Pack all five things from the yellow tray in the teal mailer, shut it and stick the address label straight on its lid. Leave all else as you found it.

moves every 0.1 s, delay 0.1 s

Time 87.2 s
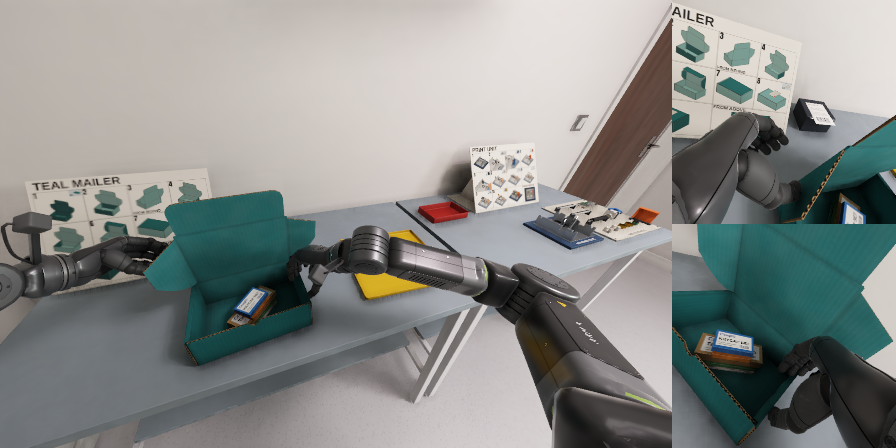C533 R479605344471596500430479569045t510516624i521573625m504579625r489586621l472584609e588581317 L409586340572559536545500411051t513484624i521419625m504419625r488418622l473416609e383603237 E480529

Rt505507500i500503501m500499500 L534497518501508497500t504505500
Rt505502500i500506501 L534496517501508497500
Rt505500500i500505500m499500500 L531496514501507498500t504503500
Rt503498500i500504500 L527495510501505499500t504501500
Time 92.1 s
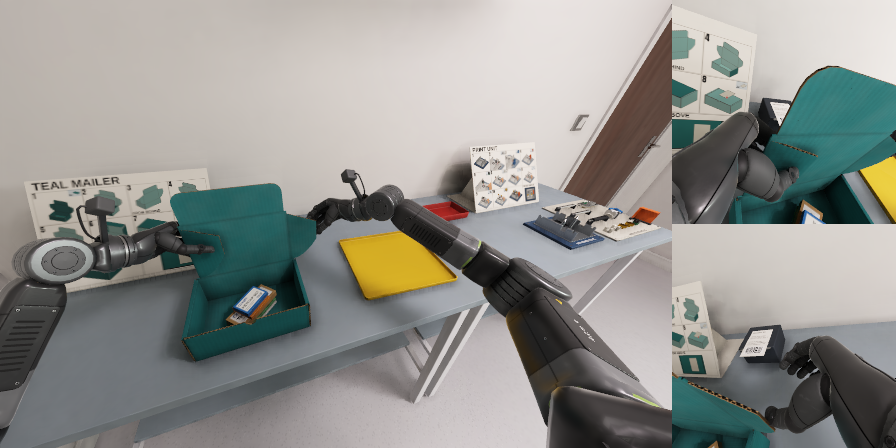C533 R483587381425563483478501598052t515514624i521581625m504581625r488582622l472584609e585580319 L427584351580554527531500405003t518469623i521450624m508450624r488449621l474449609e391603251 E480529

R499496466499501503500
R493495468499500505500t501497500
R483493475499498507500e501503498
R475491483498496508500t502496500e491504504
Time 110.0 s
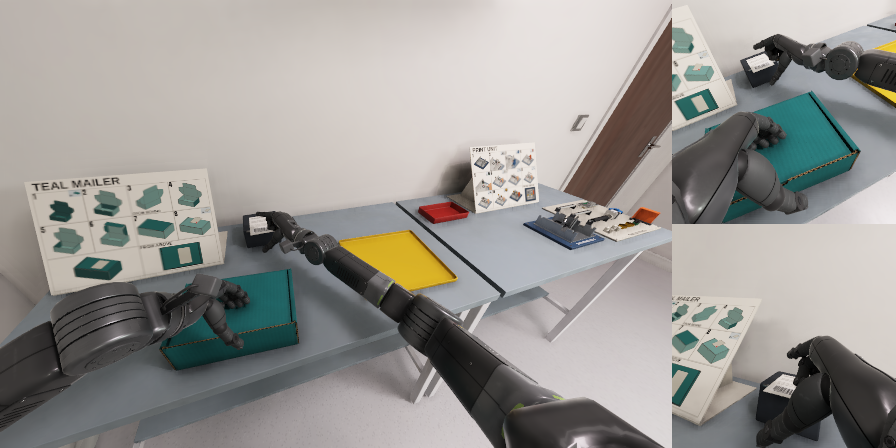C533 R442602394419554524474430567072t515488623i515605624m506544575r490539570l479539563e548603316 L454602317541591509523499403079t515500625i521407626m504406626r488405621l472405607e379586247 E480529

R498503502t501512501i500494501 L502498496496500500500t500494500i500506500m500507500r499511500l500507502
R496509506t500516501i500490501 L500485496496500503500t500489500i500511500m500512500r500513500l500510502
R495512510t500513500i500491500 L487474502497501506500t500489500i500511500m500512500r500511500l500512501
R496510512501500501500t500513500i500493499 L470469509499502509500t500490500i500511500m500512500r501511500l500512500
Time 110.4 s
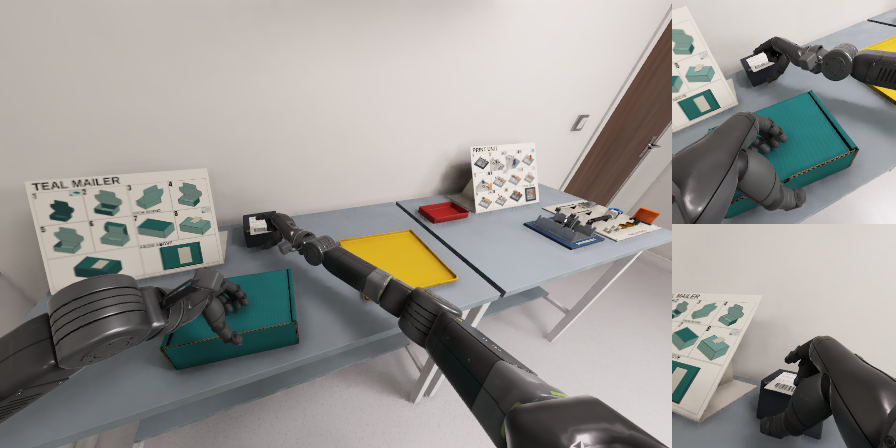C533 R441604396419554524474430567052t515502624i515594626m506543574r490540567l478539560e548599318 L453599316538592506522497403062t515492625i521415626m504416626r487416622l473415609e379585249 E480529

R496506512t500513500i500492499 L453476514499503511500t500490500i500512500m500512500r500512500l500511500
R497502510t500513500i500489500 L443484515500503512500t500490500i500512500m500513500r500512500l500512500
R496501509t500511500i500488500 L439491517500502512500t500490500i500513500m500513500r500512500l500512500e487484482
R497499509t500509500i500488500 L442495517501502512500t500490500i500513500m500512500r500512500l500511500
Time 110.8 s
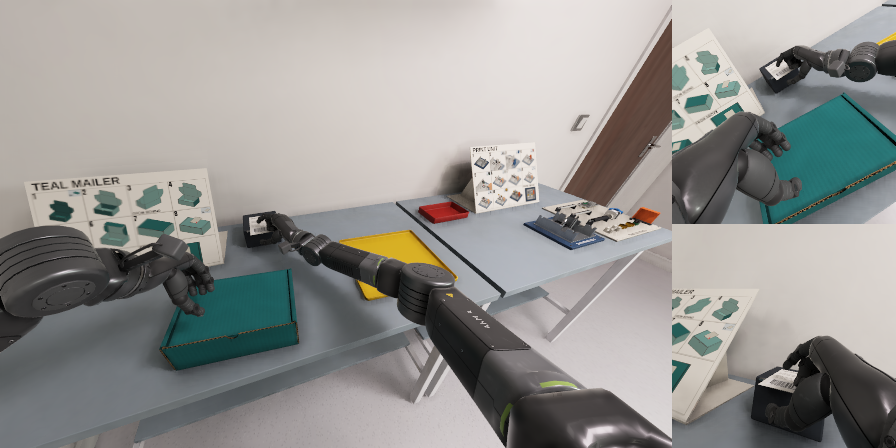C533 R439607401418552525475430566030t515518624i515582626m506543574r490540567l478539560e544587323 L433591321524597504519499402034t515480625i521430626m504431626r487431622l473430609e375576246 E480529

R498498506t500508500i500488500 L450496515500502510500t500489500i500507500m500506500r500505500l500505500
Rt500501500i500493500 L460497512500502508500t500495499i500503499m500502499r500504500l500503500
R501499499t501510497i501487497m500500499r500500498l501501498 L476497507501501505500t501488496i500508497m500505498
Rt500501500i500497500m500500501r500500499l501500499 L491498502501500503500t500497500i500502500m500502500
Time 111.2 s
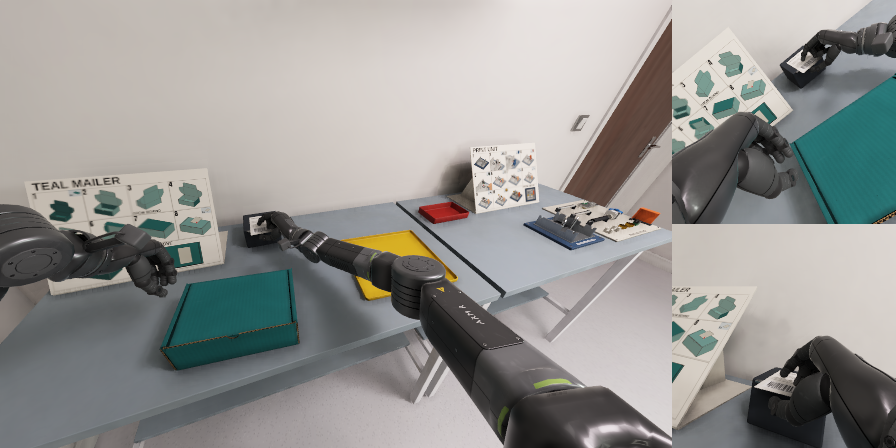C533 R439607403419553525475430566016t515525624i515569625m506543574r490540567l478539560e540583324 L414590327511599503516501401014t515469624i521440625m504440625r487440622l473438609e372572241 E480529

Rt500505499i500494499m500501500 L500498500t499499501
Rt501516495i502483494m500500498r500500498l500500498 Lt499501501
Rt500499501i500500501m500500501r500500501l500500501 Lt501492498i500505499m500502499
Rt501505499i501496499m500500499r500500499l500501500 Lt500499500i501500500m500499500
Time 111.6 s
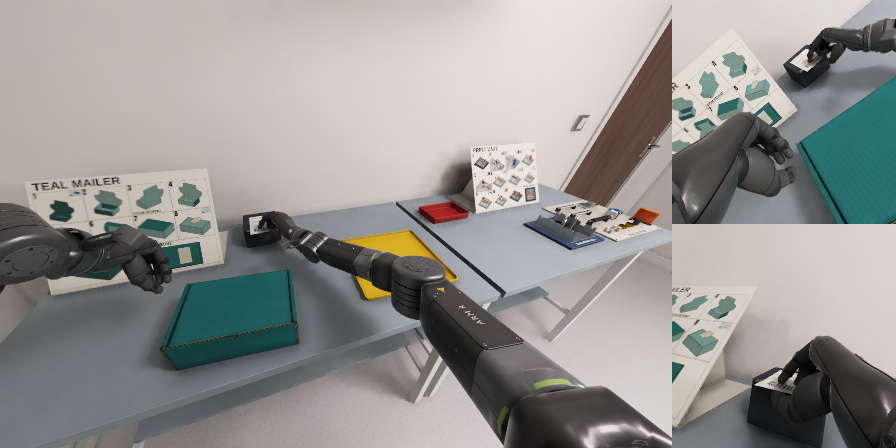C533 R439607403419553525474430566000t516536622i517554622m506544573r490540565l479539558e540583324 L412589328510599504516502401008t515465624i521442625m504442625r487441622l473439609e372572241 E480529

Rt499491503i498511504m500500501r500500502l500500501 Li500498500m500499500
Rt500494502i499507502r500500501 L503499500
R502498498 Li500499500
Rt500498500
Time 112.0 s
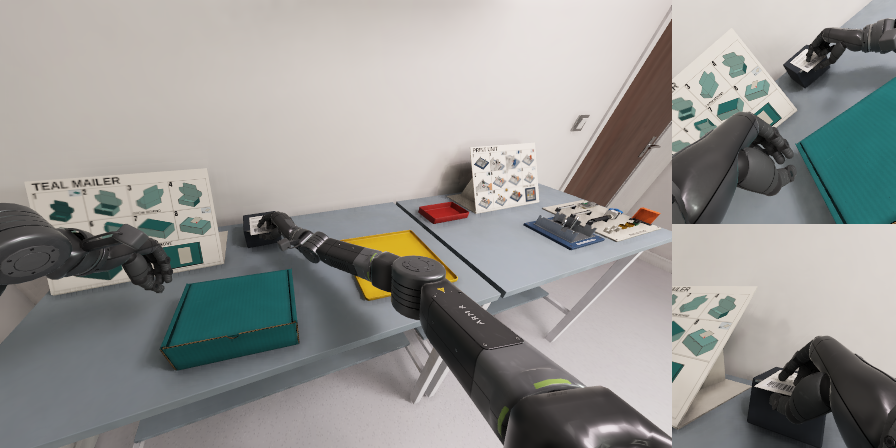C533 R439607403419553525474430566009t515530624i515564626m506543574r490540566l478539559e540583324 L412589328510599504516502401008t515464624i521442625m504441625r487441622l473439609e372572241 E480529

R502499498
hold
hold
Rt500504500i500494500
Rt500505500i501493500
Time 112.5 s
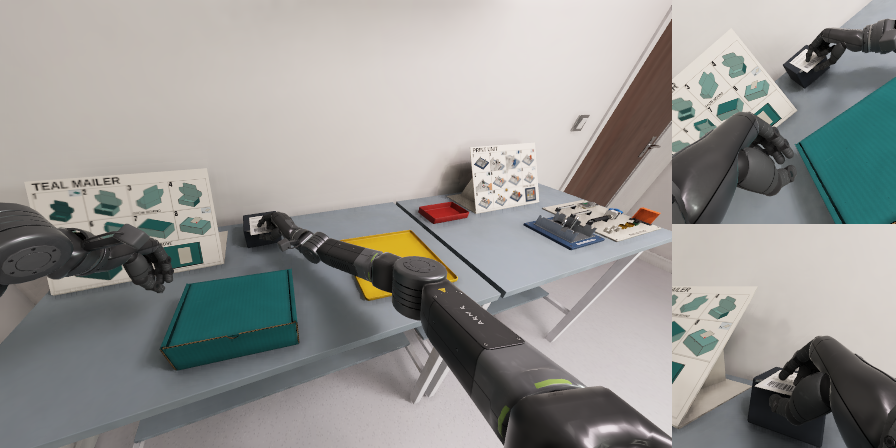C533 R439607403419553525475430566011t515528624i515565626m506543574r490540566l478539559e541584324 L413589328510599504516502401008t515465624i521442625m504441625r487441622l473439609e372572241 E480529

Rt500505500i501492499
Rt500504500i501493499
Rt499504500i500494500
Rt500504500i500496500
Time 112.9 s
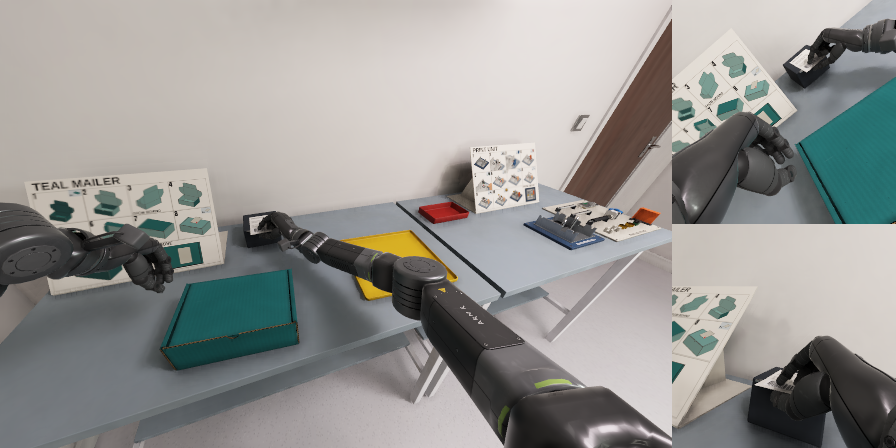C533 R439607403419553525474430566000t515534624i516556625m506543574r490540566l478539559e541584324 L413589328510599504516502401008t515465624i521442625m504441625r487441622l473439609e372572241 E480529

Rt500505500i500500499
Rt500506500
Rt500503499i501495499
Rt500508497i501490498m500500498r500500498l501500499
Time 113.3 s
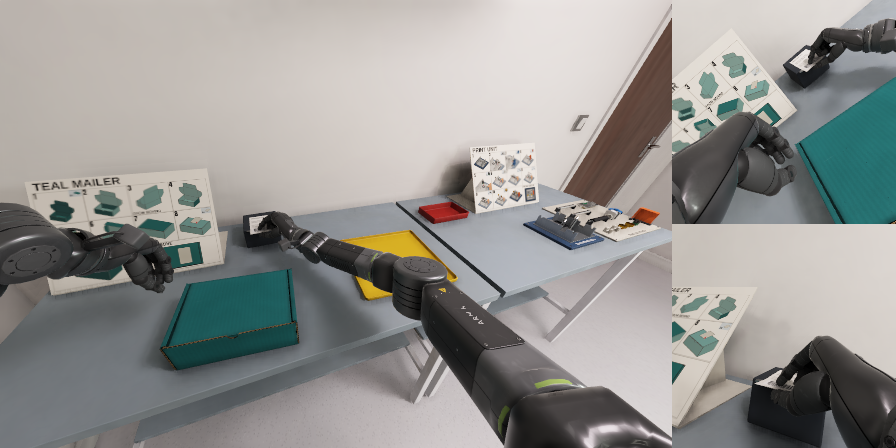C533 R439607403419553525474430566000t515536625i516555625m506543574r490540566l478539559e541584324 L413589328510599504516502401008t515465624i521442625m504441625r487441622l473439609e372572241 E480529

R500498500t501512495i503484495m500500497r500500497l501500497
Rt501515494i503485494m500500497r500500497
R501499499m500500497r500500497l501500497
R501499499m500500497r500500497
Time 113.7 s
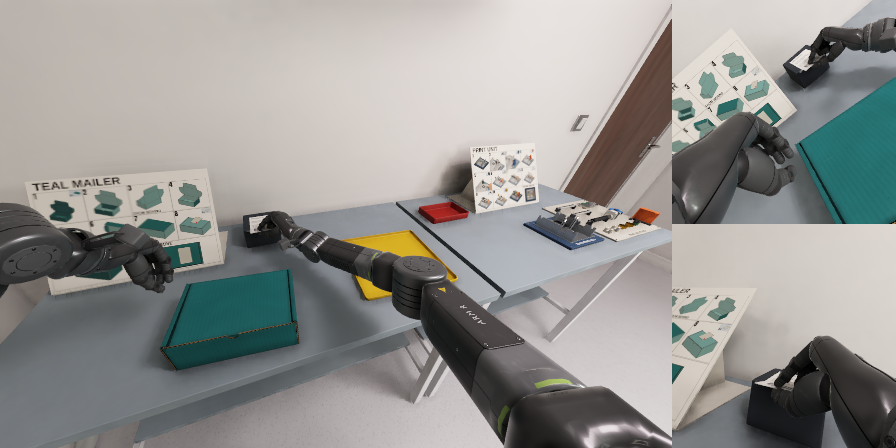C533 R439606403419553525475429566000t516538624i518551625m506543571r490540563l479539556e540583324 L413589328510599504516502401008t515465624i521442625m504441625r487441622l473439609e372572241 E480529

Rt500512496m500500497r500500497l501501498
R501499499m500500497r500500497l500500498
R501498498m500500497l500500498
R501497498m500500497r500501497l500500498
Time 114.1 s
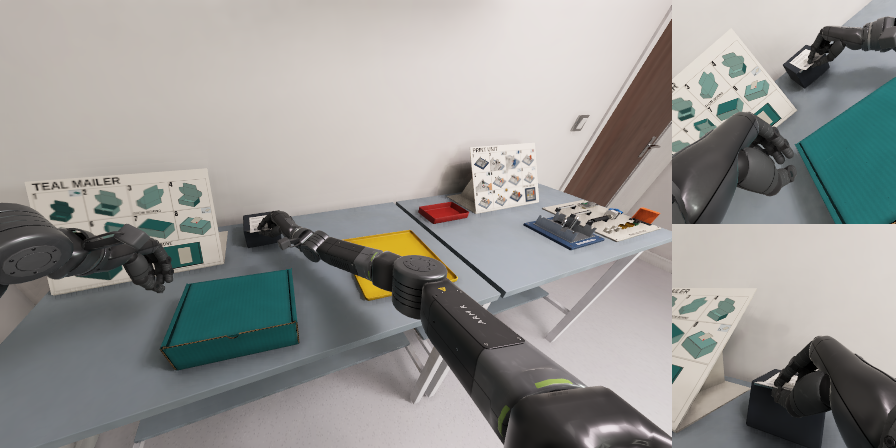C533 R439606403419553525475429566000t516539623i518551625m506544567r490540560l479540554e540583324 L413589328510599504516502401008t515465624i521442625m504441625r487441622l473439609e372572241 E480529

R501495498
R502490498m500501498l500501499
R502483499
R502477499t502511496m500501498r500501499l500501499
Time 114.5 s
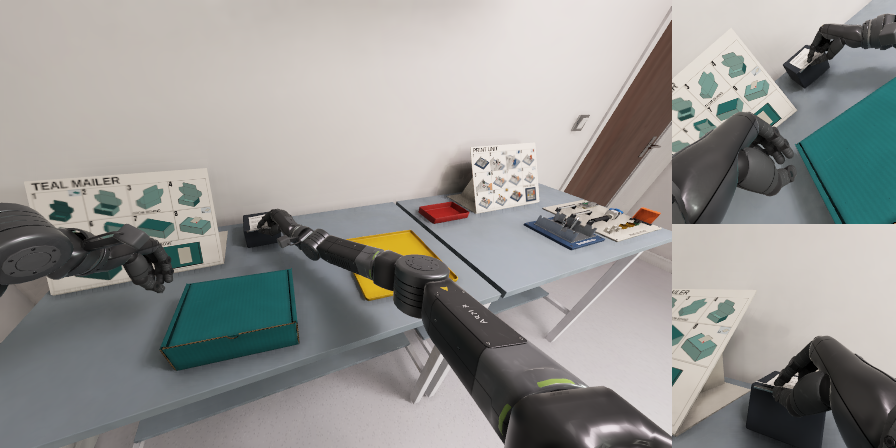C533 R439604403419553525474430566000t515540623i518550625m506544564r490541557l479540552e541583324 L413589328510599504516502401008t515465624i521442625m504441625r487441622l473439609e372572241 E480529

R501476498t502507497i500491496l500501499
R501479498t501503499i499495498r500501499
R501482499m500500501r499501500l500500501
R501489499t502503499i500496499m500500502
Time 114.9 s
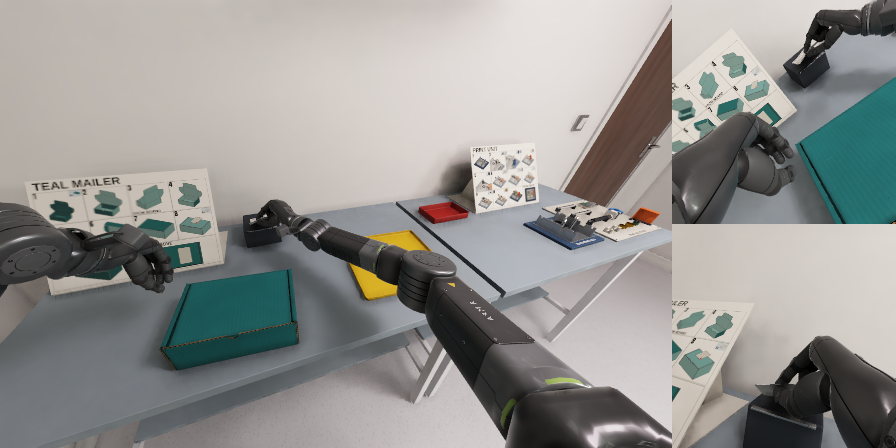C533 R439595403419553525474430566000t515539623i517550625m506545562r490542556l478541551e544581325 L413589328510599504516502401008t515465624i521442625m504441625r487441622l473439609e372572241 E480529

Rt502504499r500500501
Rl501500501
hold
R501498498
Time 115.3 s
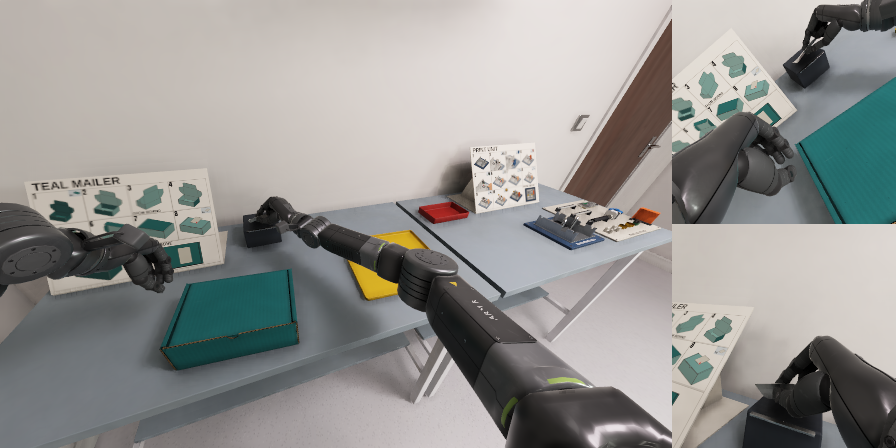C533 R439594403419553525474430566000t515539624i517550625m506545564r490542557l478541552e544580326 L413589328510599504516502401008t515465624i521442625m504441625r487441622l473439609e372572241 E480529

R501489495t502505499i501495498m500500501
R502476490t502507498i501493497m500499500
R503471483500499500500m500500499r500501499l500500499
R505475480500500500500t502506498i501494498e503534488
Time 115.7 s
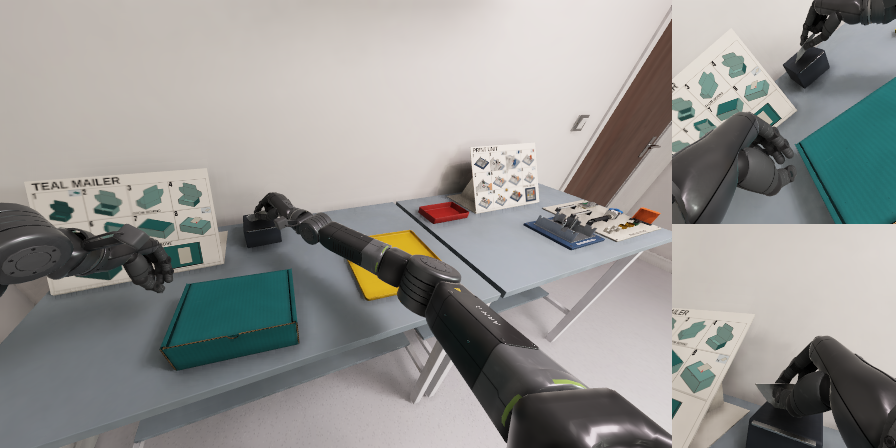C533 R439590402419553524475430567000t515539624i517550625m506545565r490542557l479541552e545583325 L413589328510599504516502401008t515465624i521442625m504441625r487441622l473439609e372572241 E480529

R506479478
R506481479500501500500
R505486468500501500500
R506492453500502500500
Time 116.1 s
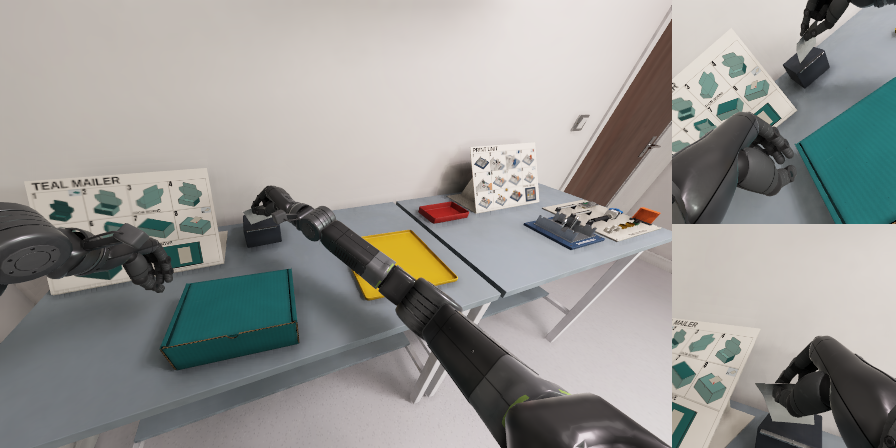C533 R441581394419553525474430567000t516539624i517551625m506545564r490543557l478541551e547595320 L413589328510599504516502401008t515465624i521442625m504441625r487441622l473439609e372572241 E480529

R507497443500503500500
R506498440501504501500t502507498i501492497
R505499439500503501500t502509497i501491496e499534471
R505499439500503500500t502510496i502489495m500500499e505524477
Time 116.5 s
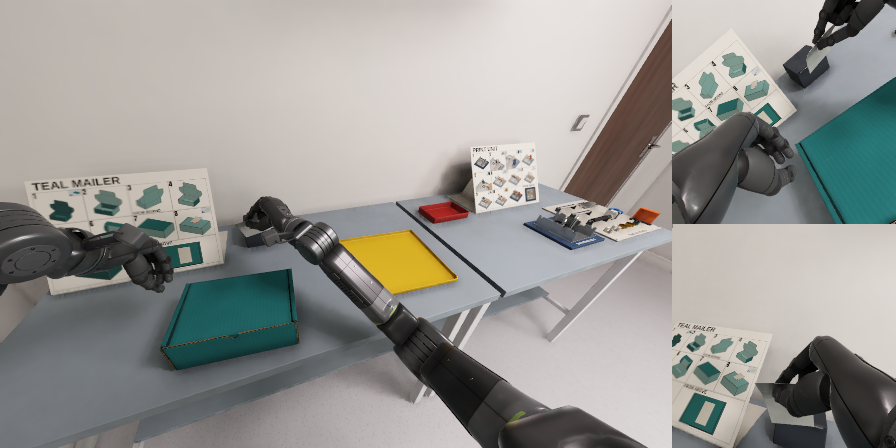C533 R443579371420553529478430568000t516539624i517550625m506545563r490543557l478541551e546612309 L413589328510599504516502401008t515465624i521442625m504441625r487441622l473439609e372572241 E480529

R504498440500502500500t502512496i502488495r499500499l500501499e504519480
R502499439500502500500e502516482
R500500440500502500500e501513486
R500501442500502500500t503511496e502508490
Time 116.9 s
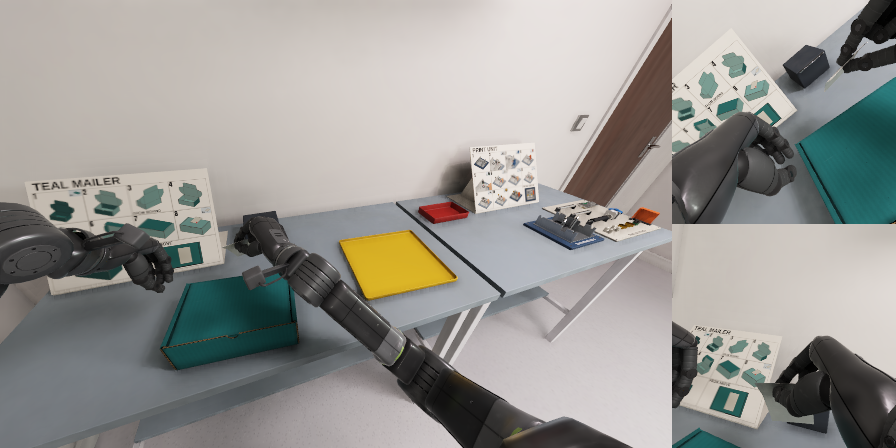C533 R445579348422553533481430569000t516540624i517550625m507545563r490543556l478542551e547622300 L413589328510599504516502401008t515465624i521442625m504441625r487441622l473439609e372572241 E480529

R502508452e503510487
R503517465500500499500e506513482
R503523475e509515479
R504522480e510513479
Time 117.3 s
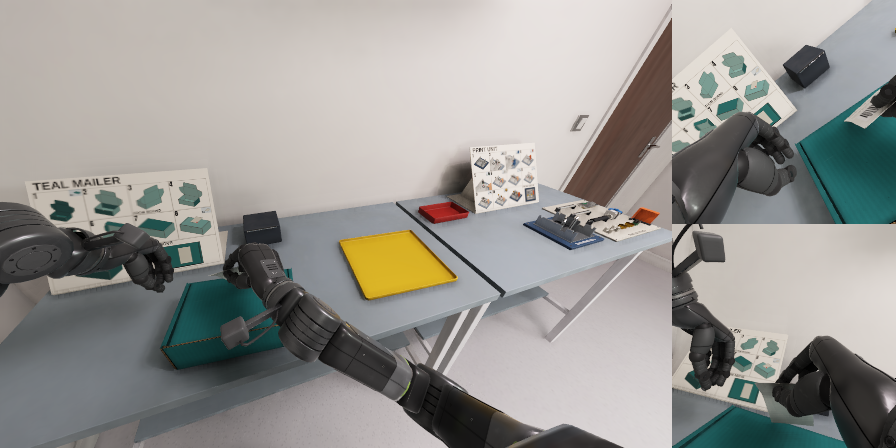C533 R446583331423553534483430569000t516540624i517550625m507545563r489543556l478542551e549627294 L413589328510599504516502401008t515465624i521442625m504441625r487441622l473439609e372572242 E480529

R505521483e511512480
R505520484e511511480
R504519487e510509482
R503517490e509508484
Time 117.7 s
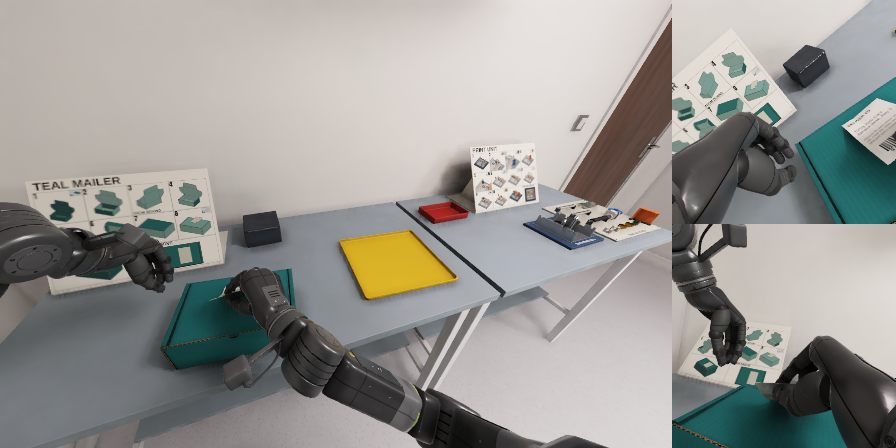C533 R447591325423553534482430569000t516540624i517550625m507545563r489543556l478542551e553632285 L413589328510599504516502401008t515465624i521442625m504441625r487441622l473439609e372572242 E480529

R502513493e506505489
R501506497e503502495
Re501500499
hold
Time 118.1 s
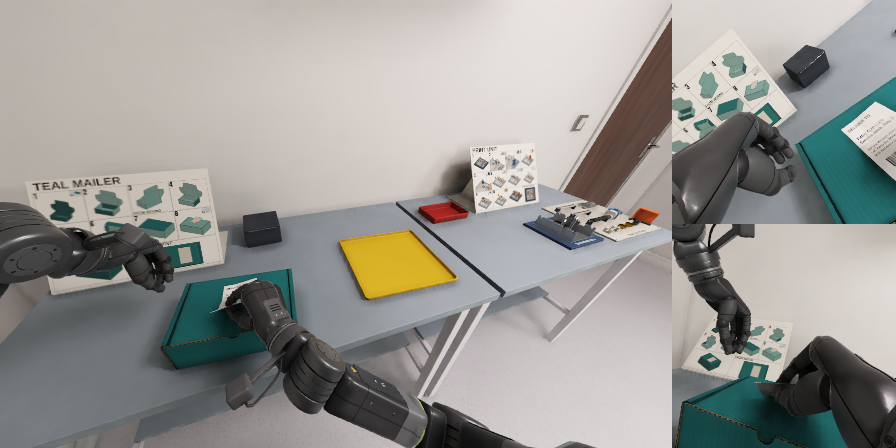C533 R448596322422553534482430569000t516540624i517550625m507545563r489543556l478542551e555634281 L413589329510599504516502401008t515465624i521442625m504441625r487441622l473439609e372572242 E480529

hold
hold
hold
R502499500
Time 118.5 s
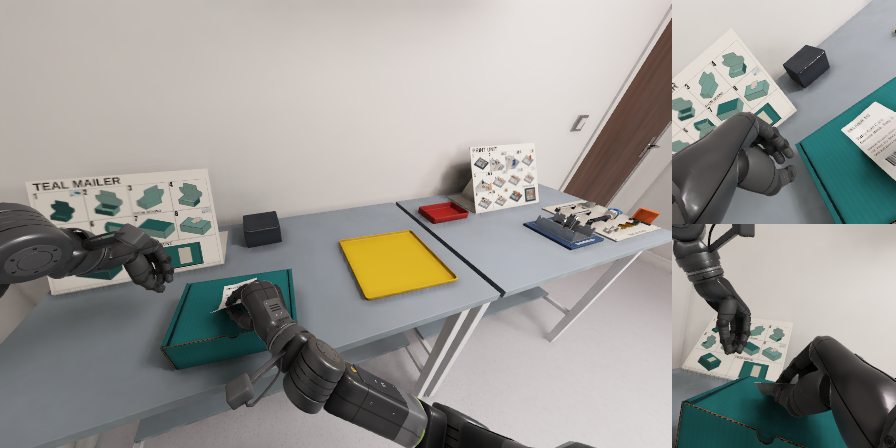C533 R448596322423553534482430569000t516540624i517550625m507545563r489543556l478542551e555634281 L413589329510599504516502401008t515465624i521442625m504441625r487441622l473439609e372572242 E480529

R502499501
hold
hold
hold
L512500503501504500500
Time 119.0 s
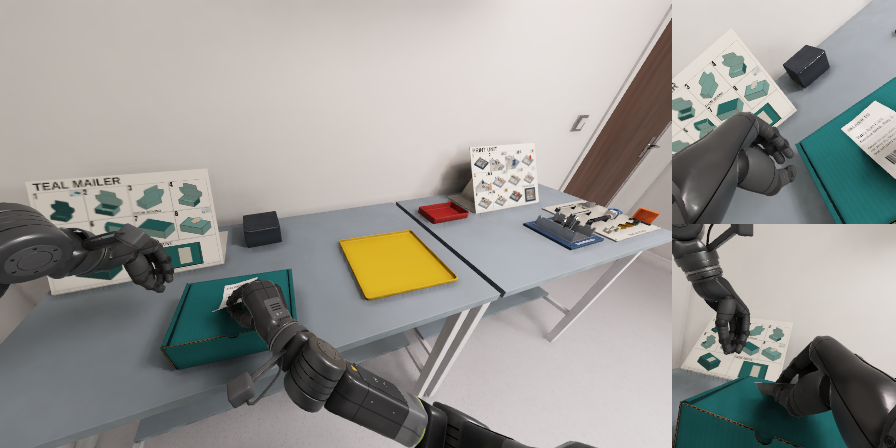C533 R448596323423553534482430569000t516540624i517550625m507545563r489543556l478542551e556634281 L413589328510599504516502401008t515465624i521442625m504441625r487441622l473439609e372572242 E480529

L522502507502508499500
L532503510502511499500
L537504511503513499500
L540505512504514499500
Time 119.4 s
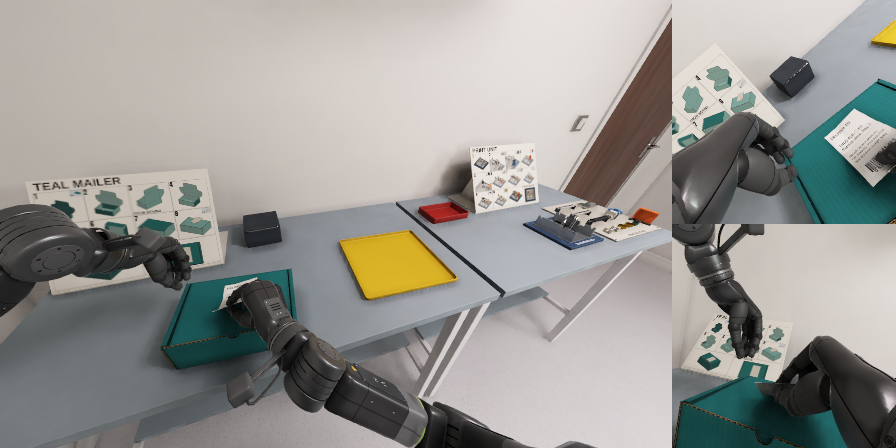C533 R448596323423553534482430569000t516540624i517550625m507545563r489543556l478542551e556634281 L422591332511599505505504400008t515465624i521442625m504441625r487441622l473439609e374573245 E480529

L540507512504514498500
L539508512503514498500e512507517
L536511512503514498500e512507515
L529516509503510499500
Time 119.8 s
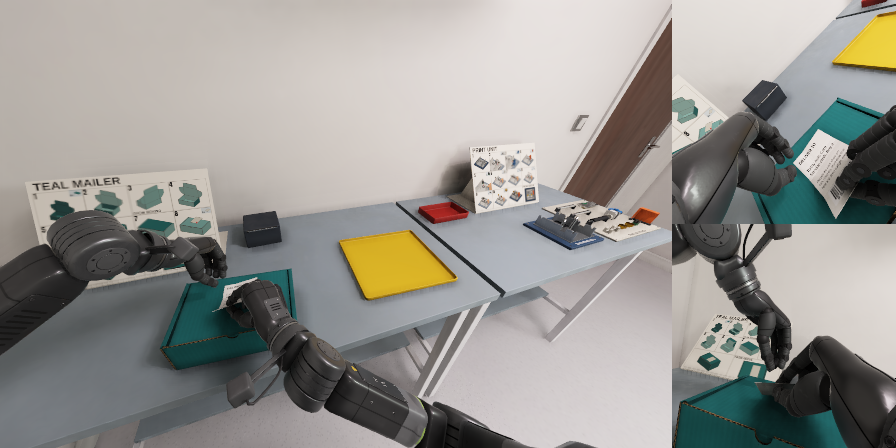C533 R448596323423553534482430569000t516540624i517550625m507545563r489543556l478542551e556634281 L437594337515599507485509402008t515465624i521442625m504441625r487441622l473439609e379577252 E480529

L521520505
L512519501
L506514500
L502511500
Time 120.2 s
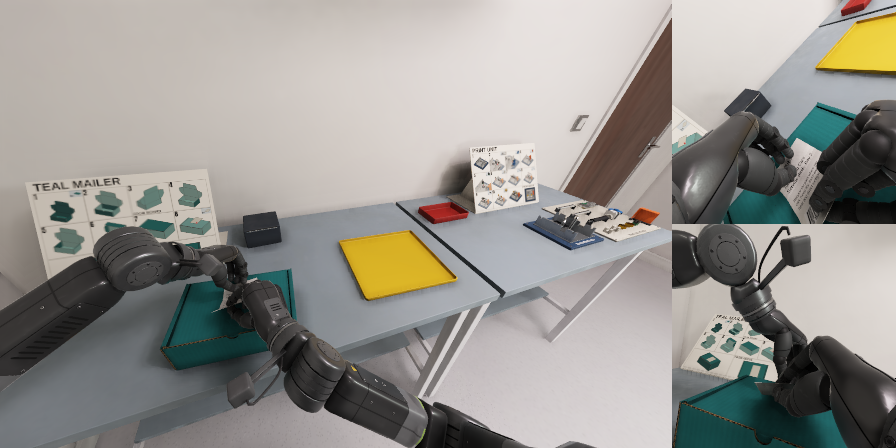C533 R448597323423553534482430569000t516540624i517550625m507545563r489543556l478542551e556634281 L444602339516598508479511403008t515465624i521442625m504441625r487441622l473439609e382581256 E480529

L501509499
L501507499
hold
hold
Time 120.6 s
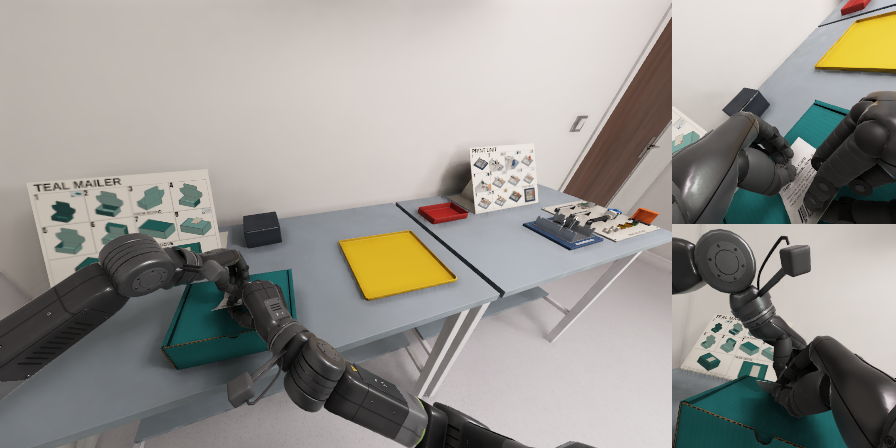C533 R448597323423553534482430569000t516540624i517550625m507545563r489543556l478542551e556634281 L444603340516598509479512403008t515464624i521442625m504441625r487441622l473439609e383583256 E480529

Rt501506498i501494498 Lt500501501
Rt501500500i500499500
Rt500499500i500501500
Rt500498500i500501500
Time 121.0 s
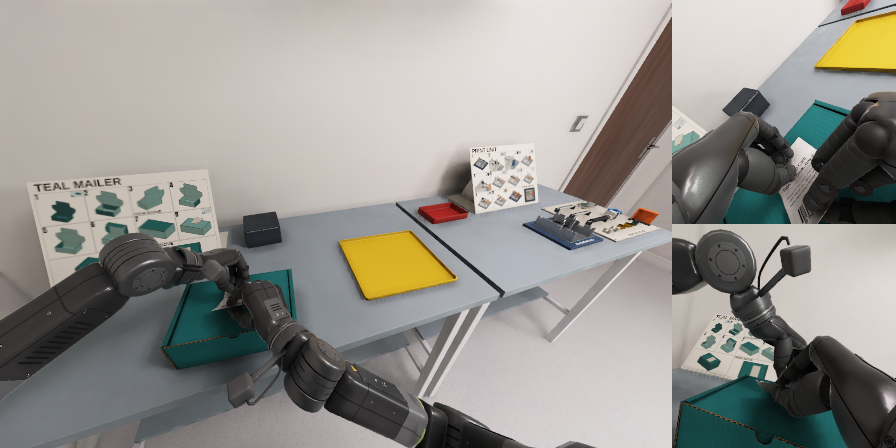C533 R448597323423553534482430569000t515539624i517551625m507545563r489543556l478542551e556634281 L444603340516598509479512403007t515464624i521442625m504441625r487441622l473439609e383583256 E480529

Rt501498500i500502500 Lt500502501
Rt501497500i500503500
Rt501491500i499511500m500499504r500499504l501498503
Rt501490500l500499503
